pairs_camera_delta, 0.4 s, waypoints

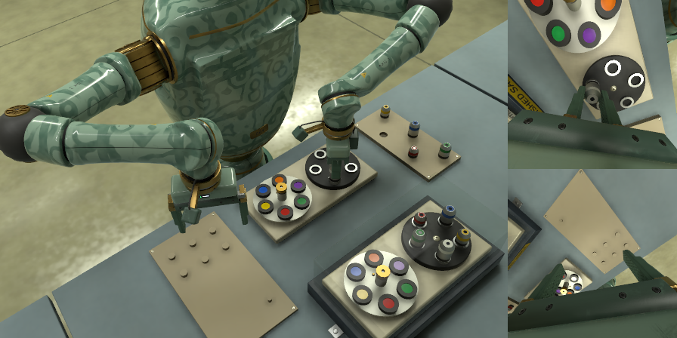R -77 99 893, 8 67 74, -99 14 -1, 108. L 193 -2 1112, 9 67 74, 7 -75 66, 27. Camera 1764, -8 -67 -74

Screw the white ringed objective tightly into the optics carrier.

R: position x=+0 y=+0 z=+0 | L: position x=+0 y=+1 z=+0 rotation rx=+3.9 ry=+24.4 rz=+26.9 grip=-6
